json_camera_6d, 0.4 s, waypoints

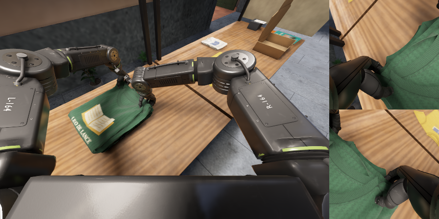R -115 -27 593, -41 71 57, 54 -31 78, 30, tips 12 19 105, 17 61 105, 3 61 105, -10 61 102, -23 62 92. L -258 -142 669, -37 75 55, -58 27 -77, 30, tips 13 -19 104, 18 -61 105, 3 -61 105, -10 -61 102, -23 -62 92. Base. Head 0 56. Camera 1384, 0 -56 -83
{"right": {"position": [-0.115, -0.027, 0.593], "rotation": [-0.736, -0.626, 0.257, 0.540, -0.314, 0.781], "gripper": 0.030, "thumb": [0.012, 0.019, 0.105], "index": [0.017, 0.061, 0.105], "middle": [0.003, 0.061, 0.105], "ring": [-0.010, 0.061, 0.102], "little": [-0.023, 0.062, 0.092]}, "left": {"position": [-0.258, -0.142, 0.669], "rotation": [0.723, 0.603, -0.337, -0.583, 0.272, -0.765], "gripper": 0.030, "thumb": [0.013, -0.019, 0.104], "index": [0.018, -0.061, 0.105], "middle": [0.003, -0.061, 0.105], "ring": [-0.010, -0.061, 0.102], "little": [-0.023, -0.062, 0.092]}, "base": [0.000, 0.000, 0.000], "head": [0.001, 0.979]}

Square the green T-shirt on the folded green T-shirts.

{"right": {"position": [-0.106, -0.036, 0.598], "rotation": [-0.742, -0.603, 0.294, 0.624, -0.460, 0.632], "gripper": 0.039, "thumb": [0.012, 0.016, 0.105], "index": [0.017, 0.064, 0.105], "middle": [0.003, 0.066, 0.105], "ring": [-0.010, 0.065, 0.102], "little": [-0.023, 0.069, 0.092]}, "left": {"position": [-0.248, -0.150, 0.674], "rotation": [0.723, 0.592, -0.358, -0.658, 0.431, -0.617], "gripper": 0.039, "thumb": [0.013, -0.016, 0.104], "index": [0.018, -0.064, 0.105], "middle": [0.003, -0.065, 0.105], "ring": [-0.010, -0.066, 0.102], "little": [-0.023, -0.068, 0.092]}, "base": [0.000, 0.000, 0.000], "head": [0.003, 0.978]}
